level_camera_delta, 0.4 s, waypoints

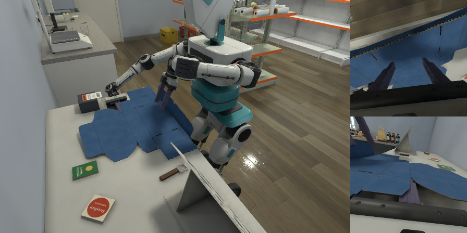R -311 710 1018, 46 17 -87, -88 -1 -47, 0. L -97 633 1015, -41 89 -21, 36 -5 -93, 85. Base. Camera 1522, -1 58 81, 100 1 0

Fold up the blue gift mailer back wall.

R499500499501499499500 L489544496504487503500 B500500500
